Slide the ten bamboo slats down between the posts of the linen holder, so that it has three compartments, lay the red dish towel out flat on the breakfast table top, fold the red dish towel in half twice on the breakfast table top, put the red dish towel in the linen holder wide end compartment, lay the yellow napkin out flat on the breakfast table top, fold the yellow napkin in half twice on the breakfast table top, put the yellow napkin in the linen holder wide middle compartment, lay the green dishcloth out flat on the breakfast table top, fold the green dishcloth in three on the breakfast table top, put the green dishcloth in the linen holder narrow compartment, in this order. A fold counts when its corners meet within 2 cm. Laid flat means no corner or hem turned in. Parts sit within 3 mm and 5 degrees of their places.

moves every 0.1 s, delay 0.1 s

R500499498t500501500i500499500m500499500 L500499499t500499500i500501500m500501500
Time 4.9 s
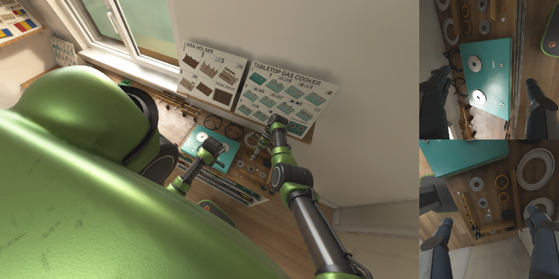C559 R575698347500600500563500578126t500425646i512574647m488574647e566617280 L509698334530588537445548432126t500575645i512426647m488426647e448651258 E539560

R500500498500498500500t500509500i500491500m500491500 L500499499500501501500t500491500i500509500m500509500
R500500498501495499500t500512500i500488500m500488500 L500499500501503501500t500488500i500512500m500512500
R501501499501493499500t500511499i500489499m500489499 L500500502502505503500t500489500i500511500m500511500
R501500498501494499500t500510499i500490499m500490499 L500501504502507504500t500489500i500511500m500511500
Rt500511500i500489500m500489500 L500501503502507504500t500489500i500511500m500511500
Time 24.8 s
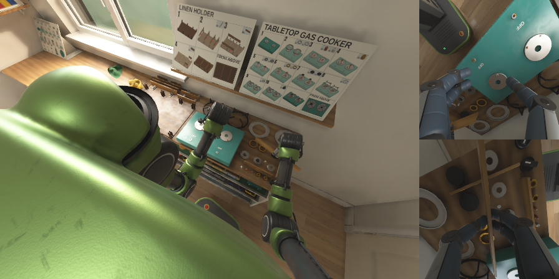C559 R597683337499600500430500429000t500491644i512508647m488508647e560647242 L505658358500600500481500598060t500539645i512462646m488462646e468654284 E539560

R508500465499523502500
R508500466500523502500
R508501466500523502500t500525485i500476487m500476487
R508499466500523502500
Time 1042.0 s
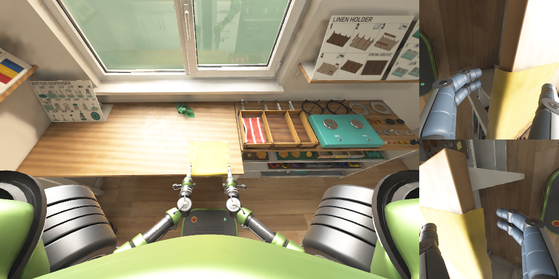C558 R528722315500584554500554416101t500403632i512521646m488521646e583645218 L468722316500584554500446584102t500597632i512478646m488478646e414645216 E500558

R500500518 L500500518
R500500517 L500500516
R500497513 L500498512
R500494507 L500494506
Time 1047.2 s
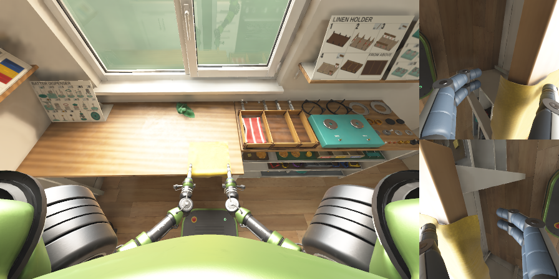C558 R528728316500584554500554416102t500402632i512521646m488521646e581646219 L468728316500584554500446584102t500598632i512478646m488478646e417646218 E500558

R500492502 L500492502
R500494502
hold
R500498500
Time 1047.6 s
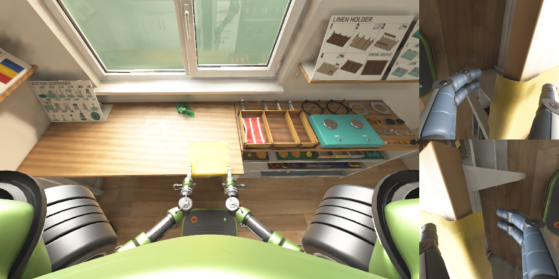C558 R528726317500584554500554416101t500403632i512521646m488521646e581646219 L468726316500584554500446584102t500598632i512478646m488478646e416646217 E500558

hold
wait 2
R501500504 L500499504
R501500509 L500499509
R501500516 L500499516
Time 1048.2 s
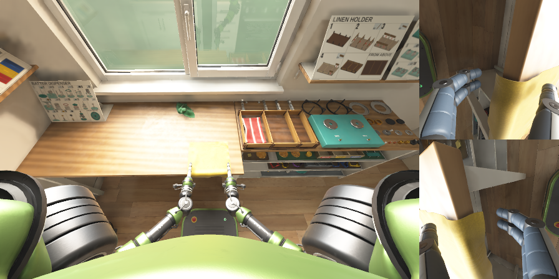C558 R528725317500584554500554416101t500403632i512521646m488521646e581646219 L468726317500584554500446584102t500598632i512478646m488478646e416646217 E500558

R500499520 L500499519
R499499520 L499497520
R499499518 L499496518
R499498514 L499496514
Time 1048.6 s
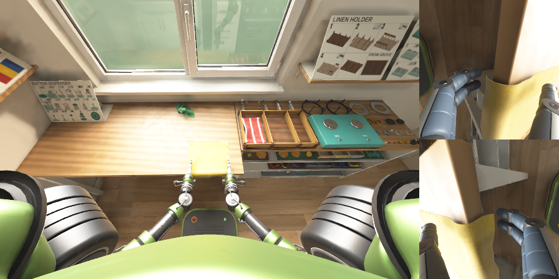C558 R528725322500584554500554416101t500403632i512521646m488521646e576647218 L468725322500584554500446584102t500598632i512478646m488478646e421647217 E500558

R500497510 L499495511
R500496505 L500494507
R500495503 L500493503
R500493501 L500492501
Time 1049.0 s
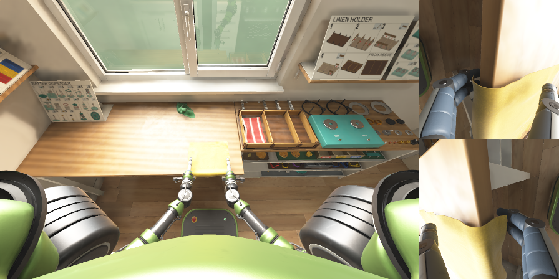C558 R528725326500584554500554416101t500403632i512521646m488521646e574648219 L467724326500584554500446584102t500598632i512478646m488478646e424648217 E500558

R500492499 L500492499
R501493495 L500493496
R500495492 L501495492
R501496489 L501496489
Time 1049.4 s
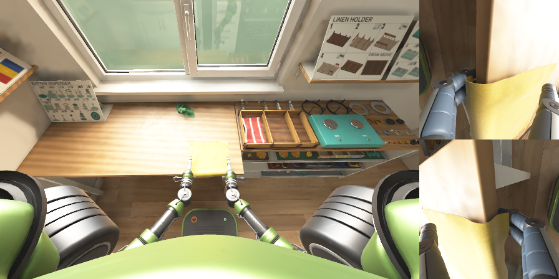C558 R528723326500584554500554416101t500403632i512521646m488521646e574648218 L467722326500584554500446584102t500597632i512478646m488478646e424648216 E500558

R501496488 L501496488
R500495488 L501496489
R500494489 L501495491
R500493492 L501495493
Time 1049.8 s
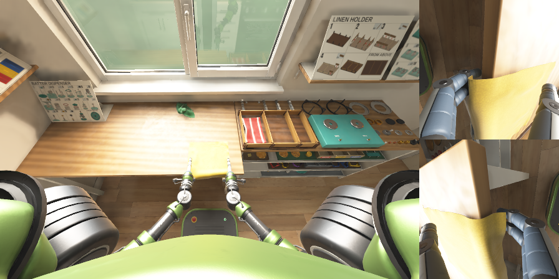C558 R528721323500584554500554416101t500403632i512521646m488521646e577647217 L468721323500584554500446584102t500597632i512478646m488478646e421647215 E500558

R500494494 L500495495
L500496497
hold
R500499499
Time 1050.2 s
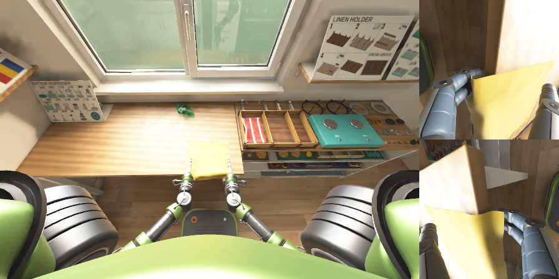C558 R528720320500584554500554416101t500403632i512521646m488521646e580646216 L468719321500584554500446584102t500597632i512478646m488478646e419646215 E500558

hold
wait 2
R500498499 L499499497
R500495498 L499497495
R500493498 L499496493
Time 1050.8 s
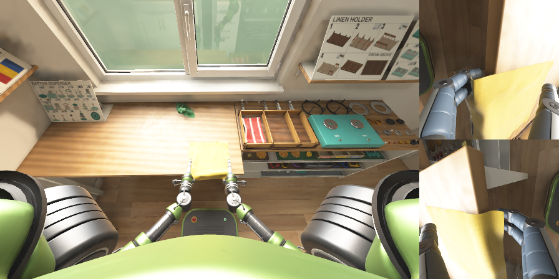C558 R528719320500584554500554416101t500403632i512521646m488521646e580646216 L468719320500584554500446584102t500597632i512478646m488478646e418646215 E500558

R499491498 L500495493
R499491498 L500494493
R499492498 L500494494
R500492498 L500493495
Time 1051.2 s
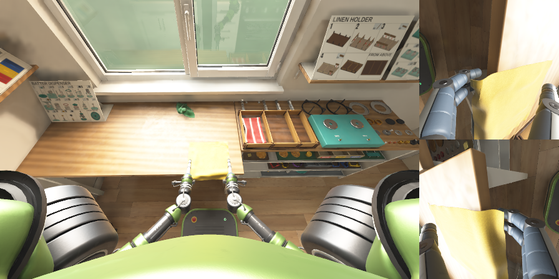C558 R528717320500584554500554416101t500403632i512521646m488521646e581645216 L468717318500584554500446584102t500597632i512478646m488478646e416645214 E500558

R500492499 L501492496
R501494499
L501496499
hold
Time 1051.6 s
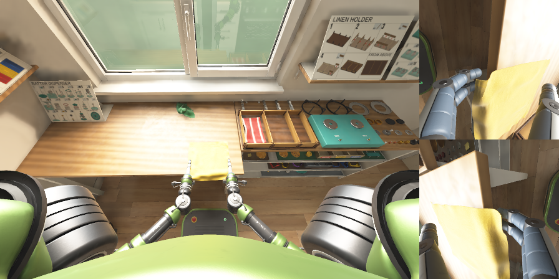C558 R528714319500584554500554416101t500403632i512521646m488521646e582645215 L468715317500584554500446584102t500597632i512478646m488478646e414644214 E500558

R500499500
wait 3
R499498500 L500498498
R499496500 L500496497
R499495499 L500495496
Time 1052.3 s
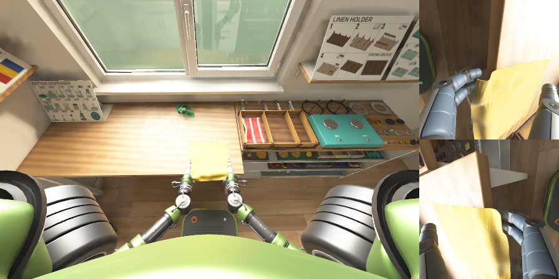C558 R528714319500584554500554416101t500403632i512521646m488521646e582645215 L468715317500584554500446584102t500597632i512478646m488478646e414644214 E500558

R499494499 L500494496
R499494499 L500494496
R499494499 L501495496
L501496497
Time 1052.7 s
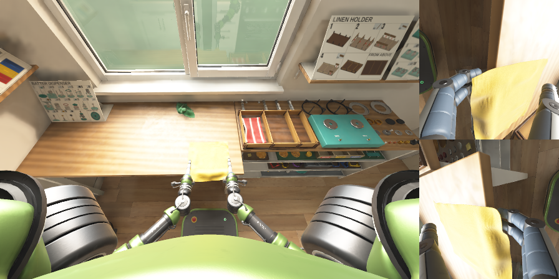C558 R528713319500584554500554416101t500403632i512521646m488521646e583644215 L468713316500584554500446584102t500597632i512478646m488478646e412643213 E500558

hold
L500499499
hold
hold
hold
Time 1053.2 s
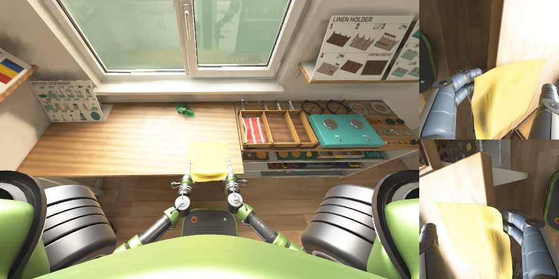C558 R528711319500584554500554416101t500403632i512521646m488521646e583644215 L468712315500584554500446584102t500597632i512478646m488478646e411643214 E500558

R500497501 L500496501
R499494502501500500500 L500493503501500500500
R499491502 L501490504
R500490502 L501489504
R500490502501500500500 L501488504501500500500
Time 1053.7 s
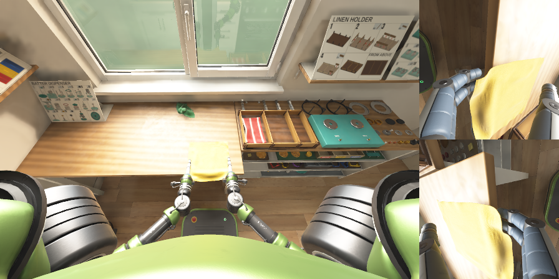C558 R528710319500584555500555416101t500403632i512521646m488521646e583644215 L468710316500584555500445584102t500597632i512478646m488478646e412643213 E500558

R500491502 L500489504
R500493501501500500500 L500492503501500500500
hold
hold
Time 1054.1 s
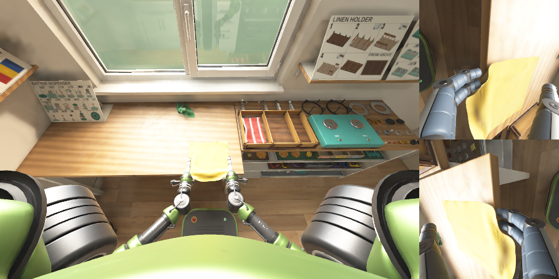C558 R528707320500583556500556417101t500403632i512521646m488521646e583644214 L468707317500583555500445583102t500597632i512478646m488478646e412643213 E500558

hold
hold
R500501498501500500500t500515510i500496500m500496500 L500501498t500484509i500504500m500504500
R499503495t500527513i500495500 L500502496501500500500t500473513m500505500
R499505494502500500500t500524511m500496500 L500504494502500500500i500505500m500505500
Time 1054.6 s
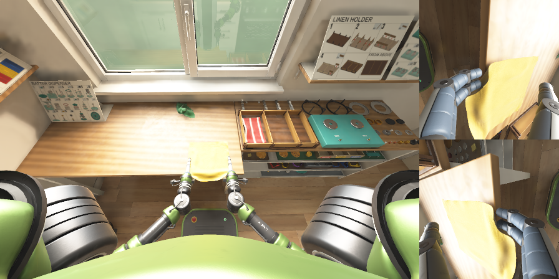C558 R528707320500583556500556417092t500410638i512520646m488520646e584644214 L468707317500583556500444583092t500589638i512480646m488480647e412643213 E500558

R499505494i500495500m500495500 L501504493t500485505i500505500m500505500
R499504496t500508501i500495500 Lt500491501i500505500m500505500
Rt500506500i500495500m500495500 Lt500494500i500505500m500505500
Rt500505500i500495500m500495500 Lt500495500i500505500m500505500
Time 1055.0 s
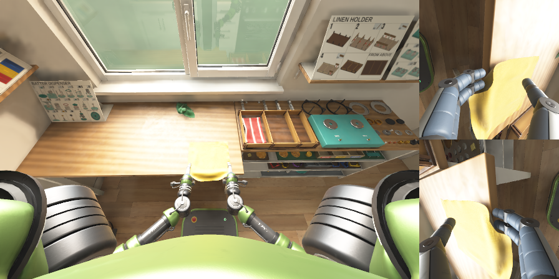C558 R527708318500582557500557418065t500432646i512514647m488515646e585644215 L469708316500582557500443582064t500567645i512486646m488486647e410642214 E500558

Rt500505500i500495500m500495500 L500501499t500494500i500505500m500505500
Rt500505500i500495500m500495500 Lt500494500i500505500m500505500
Rt500505500i500495500m500495500 Lt500494500i500505500m500505500
Rt500505500i500495500m500495500 Lt500494500i500505500m500505500
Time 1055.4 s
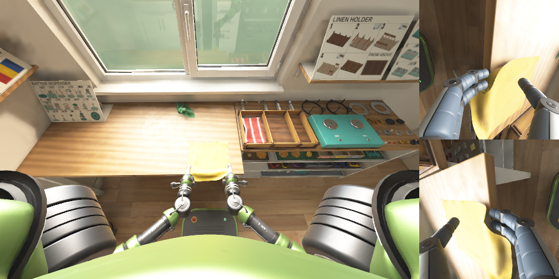C558 R527708318500582557500557418053t500438646i512508647m488509647e586644216 L469708315500582557500443582051t500560645i512492647m488492647e409642214 E500558

Rt500505500i500495500m500495500 Lt500494500i500505500m500505500
Rt500505500i500495500m500495500 Lt500494500i500505500m500505500
Rt500505500i500495500m500495500 Lt500494500i500505500m500505500
Rt500505500m500496500 Lt500494500
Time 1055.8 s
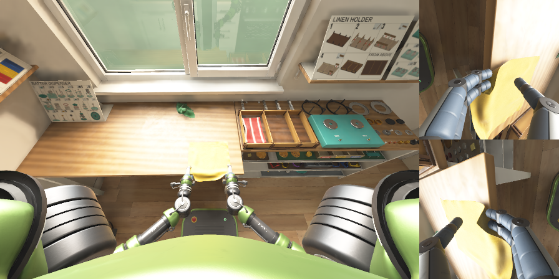C558 R527708318500582557500557418042t500444645i512503647m488503647e586644216 L469708315500582557500443582039t500553645i512497647m488497647e409642214 E500558

Rt500505500 Lt500494501
Rt500505500 Lt500494501
Rt500505500 Lt500495500
Rt500505500 Lt500496500
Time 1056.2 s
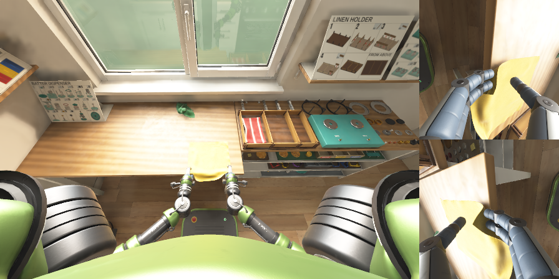C558 R527708318500582557500557418033t500450645i512500647m488500647e586644216 L469708315500582557500443582029t500546646i512500647m488500647e409642214 E500558

Rt500505500 Lt500496500
Rt500505500 Lt500495500
Rt500505500
Rt500505500 Lt500495500
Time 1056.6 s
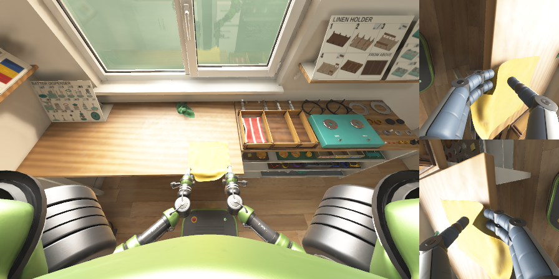C558 R527708318500582557500557418027t500456645i512500647m488500647e586644216 L469708315500582557500443582023t500541646i512500647m488500647e409642214 E500558

Rt500505500 Lt500495500
Rt500505500 Lt500495500
Rt500505500 Lt500495500
Rt500505500 Lt500495500
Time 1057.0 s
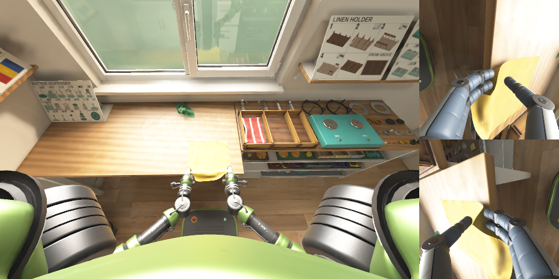C558 R527708318500582557500557418021t500462645i512500647m488500647e586644216 L469708315500582557500443582018t500535646i512500647m488500647e409642214 E500558

Rt500505500 Lt500494500
Rt500505500 Lt500494500
Rt500505500 Lt500494500
Rt500505500 Lt500494500
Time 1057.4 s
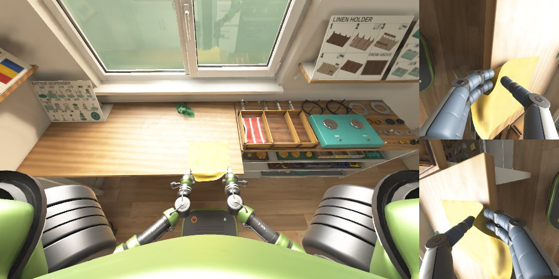C558 R527708318500582557500557418015t500468646i512500647m488500647e586644216 L469708315500582557500443582011t500528646i512500647m488500647e409642214 E500558

Rt500505500 Lt500494500
Rt500505500 Lt500494500
Rt500505500 Lt500494500
Rt500505500 Lt500494500
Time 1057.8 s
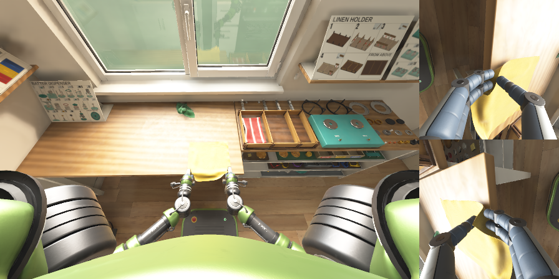C558 R527708318500582557500557418009t500474646i512500647m488500647e586644216 L469708315500582557500443582004t500521646i512500647m488500647e409642214 E500558

Rt500505500 Lt500494500
Rt500505500 Lt500494500
Rt500505500 Lt500494500
Rt500505500 Lt500494500
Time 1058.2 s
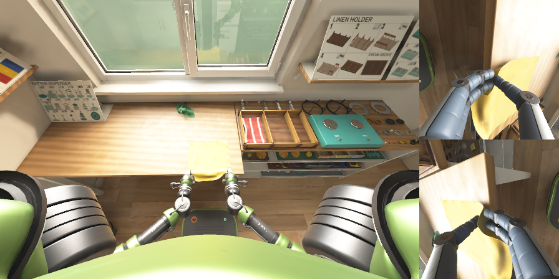C558 R527708318500582557500557418003t500480646i512500647m488500647e586644216 L469708315500582557500443582000t500514646i512500647m488500647e409642214 E500558

Rt500505500 Lt500494500
Rt500505500 Lt500494500
Rt500505500 Lt500493499
Rt500505500 Lt500492499
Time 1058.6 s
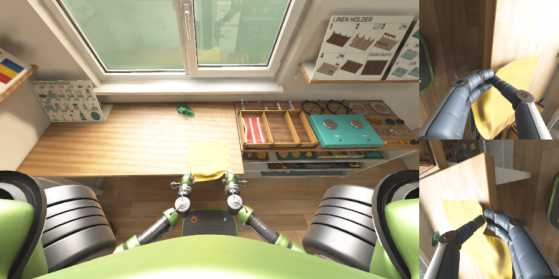C558 R527708318500582557500557418000t500486646i512500647m488500647e586644216 L469708315500582557500443582000t500509647i512499647m488499647e409642214 E500558

Rt500506500 Lt500490495i500507496m500507496
Rt500506500 Lt500480488i500516491m500516491
Rt500507499 Lt500471480i500523486m500523486
Rt500504499 Lt500472481i500524486m500523486
Rt500514493i500489494m500488494 Li500522486
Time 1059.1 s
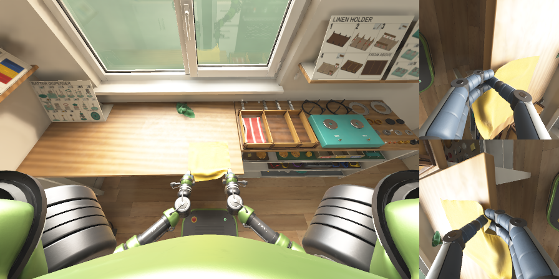C558 R527708318500582557500557418000t500490647i512502648m488503648e586644216 L469708315500582557500443582000t500503644i512500646m488500646e409642214 E500558

Rt500525486i500481489m500480489 Lt500478485i500519488
Rt500531480i500476485m500475485
hold
hold
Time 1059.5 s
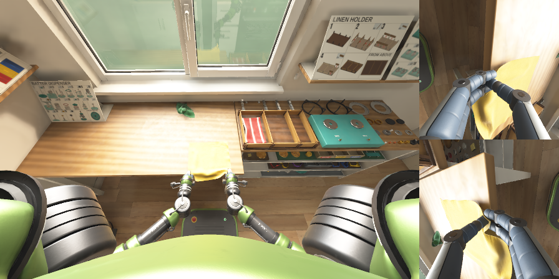C558 R527708318500582557500557418000t500493645i512500646m488501647e586644216 L469708315500582557500443582000t500499642i512504644m488504645e409642214 E500558

Rt500528482
hold
hold
hold
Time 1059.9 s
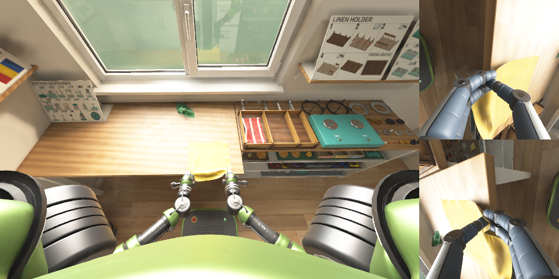C558 R527708318500582557500557418000t500494645i512499646m488500646e586644216 L469708315500582557500443582000t500499642i512504644m488504645e409642214 E500558

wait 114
R500496501498500500500 L499497502498500500500
R500493503495500500500 L498494505495500500500
R501490505493500500500 L496491506493500500500
R501489506492500500500 L496489507492500500500
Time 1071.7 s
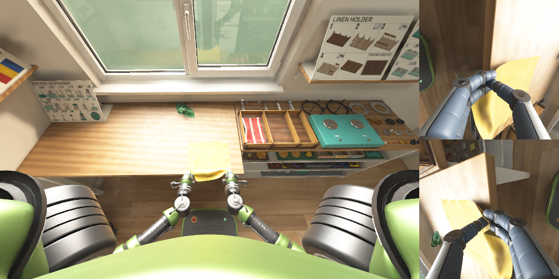C558 R527708318500583556500556417000t500494645i512499646m488500646e585644215 L468708316500583556500444583000t500499642i512504644m488504645e410642213 E500558

R500489507492500500500 L496488508492500500500
R500489507492500500500 L496487509492500500500
R500490507492500500500 L496488509492500500500
R500490506493500500500 L496489508493500500500
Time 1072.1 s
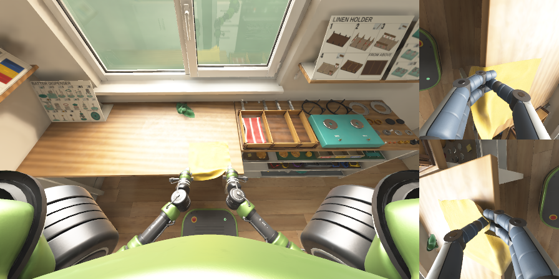C558 R527705320500587548500548413000t500493645i512499646m488500646e581644214 L467704318500588548500452588000t500499642i512504644m488504645e415643210 E500558

R500493504495500500500 L497492505t500506503i500492502m500492502
L498496503
L499498501
Lt500499500i500499500m500500499
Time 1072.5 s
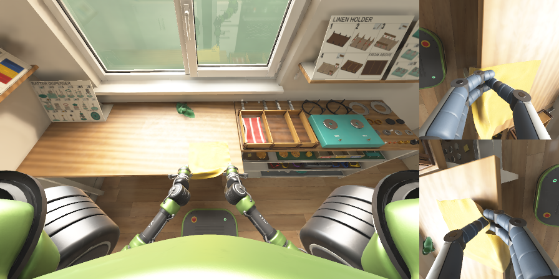C558 R527702322500590543499543410000t500493645i512499646m488500646e578645213 L466702320500590543500457590000t500501643i512500645m488499646e420644209 E500558

Lt500495498i500504498m500505498
Lt500495498m500505498
Lt500499499i500502499m500503499
Lt500503501i500499500m500499500
hold
Lt500496498i500504498m500504498
Lt500493496i500507497m500507496
Lt500493496
Lt500494497i500506497m500506497
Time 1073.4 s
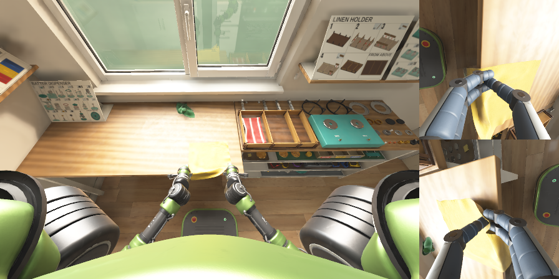C558 R527702322500590543499543410000t500493645i512499646m488500646e578645214 L466702320500591543500457591000t500499643i512500645m488500645e420644209 E500558

hold
Li500505497
hold
Lm500506497
Lt500493496i500506497m500507497
Lt500492496i500507497
Lt500493496i500506497
Lt500495497i500505498m500505497
Lt500496498i500504498m500504498
Lm500505498
Lt500494497i500505497m500506497
Lt500495498i500504498m500505498
hold
Lt500510502i500488502m500488502
Lt500516502i500490500m500490500
Lt500525507i500489500m500490500
Lt500531509i500486502m500487502
Lt500532506i500485503m500486502
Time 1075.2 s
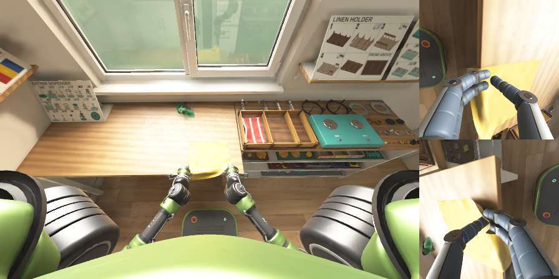C558 R527702322500590543499543410000t500493645i512499646m488500646e578645214 L466702320500591543500457591008t500516647i512492644m488491645e420644209 E500558

Lt500533501
Lt500533498
Lt500528496
Lt500521496i500499500
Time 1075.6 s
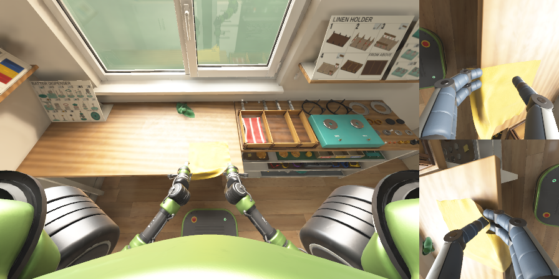C558 R527702322500590543499543410000t500493645i512499646m488500646e578645214 L466702320500591543500457591060t500557649i512480647m488479647e420644209 E500558

Lt500516496
Lt500510497
hold
hold
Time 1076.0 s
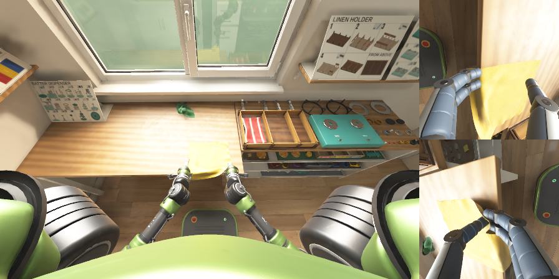C558 R527702322500590543499543410000t500493645i512499646m488500646e578645214 L466702320500591543500457591080t500576645i512479647m488479647e420644209 E500558

L502500497
L505501494501500499500
L509503489503500498500
L513505485505500497500
L516508483506500496500
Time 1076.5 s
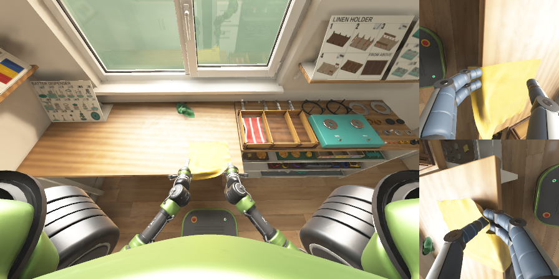C558 R527702322500590543499543410000t500493645i512499646m488500646e578645214 L467702319501590543500457590081t500577645i512479647m488479647e418643209 E500558

L518511484506500496500
L519515487506500496500
L520519489505500496500
L521525490505500496500
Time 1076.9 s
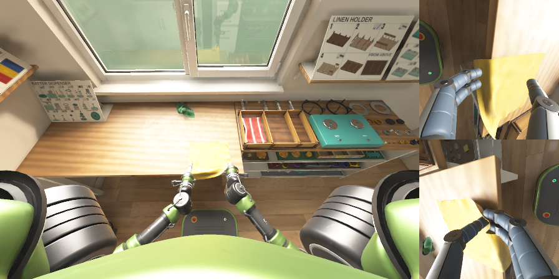C558 R527702322500590543499543410000t500493645i512499646m488500646e578645214 L472705314504587549498451587081t500577645i512479647m488479647e410643214 E500558

L521529491504500496500
L519528492503500497500
L515523494502500497500
L510515496
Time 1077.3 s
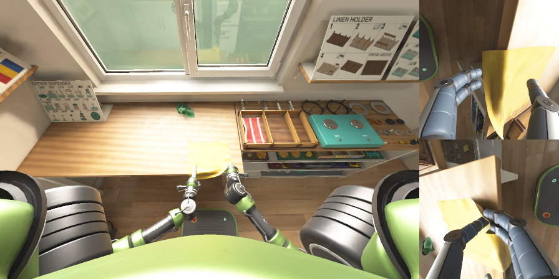C558 R527702322500590543499543410000t500493645i512499646m488500646e578645214 L479713311508584553495447585081t500577645i512479647m488479647e408645223 E500558

hold
hold
hold
hold
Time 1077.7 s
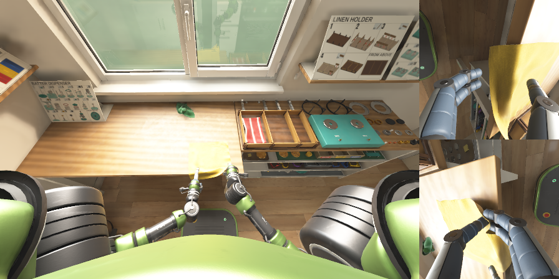C558 R527702322500590543499543410000t500493645i512499646m488500646e578645214 L481717310509584554494446584081t500577645i512479647m488479647e409646226 E500558

L504503500
L508506501501500499500
L513510504501500498500
L515512508502500497500
L513510512
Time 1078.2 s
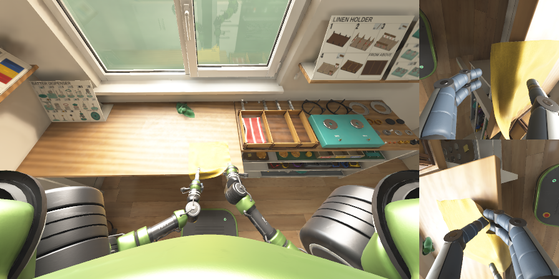C558 R527702322500590543499543410000t500493645i512499646m488500646e578645214 L483719311510583555494446584081t500577645i512479647m488479647e410646227 E500558

L509506515501500498500
L506502519
L503500522
L502499523
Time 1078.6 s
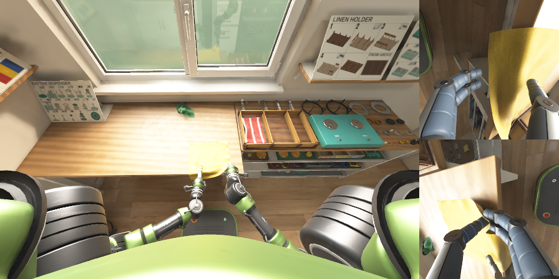C558 R527702322500590543499543410000t500493645i512499646m488500646e578645213 L487721315512582556493445583081t500577645i512479647m488479647e415648228 E500558

L501499520
L500498513
L500495506500500501500
L500490501
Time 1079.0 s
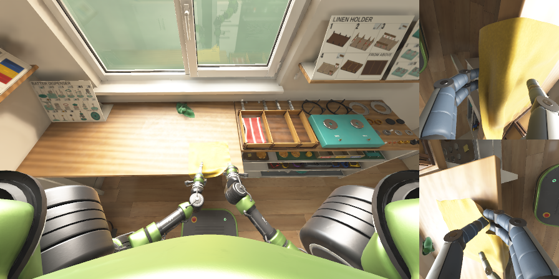C558 R527702322500590543499543410000t500493645i512499646m488500646e578645213 L487721321512582556493445583081t500577645i512479647m488479647e420650227 E500558

L499487497500500502500
L498486495500500502500
L496486494499500503500
L494488494499500503500
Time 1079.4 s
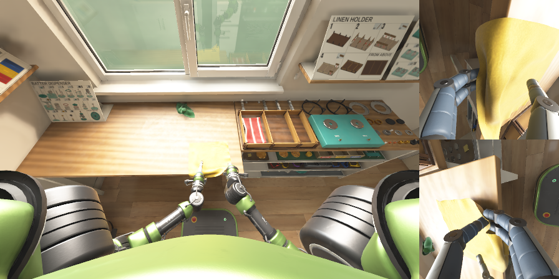C558 R527702322500590543499543410000t500493645i512499646m488500646e578645213 L487718321510583556494445583081t500577645i512479647m488479647e419649227 E500558

L492490494499500504500
L491493495499500504500
L490495496
L488496497500500503500
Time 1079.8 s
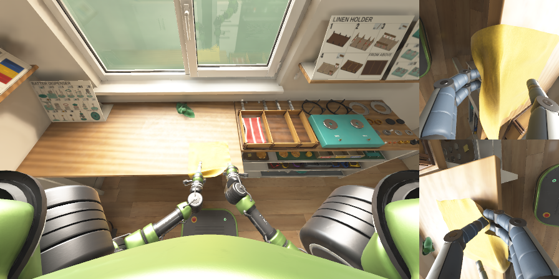C558 R527702322500590543499543410000t500493645i512499646m488500646e578645213 L485714320507584555496446584081t500577645i512479647m488479647e417648225 E500558

L486497498500500503500
L484497499500500504500
L483498499500500504500
L482498499
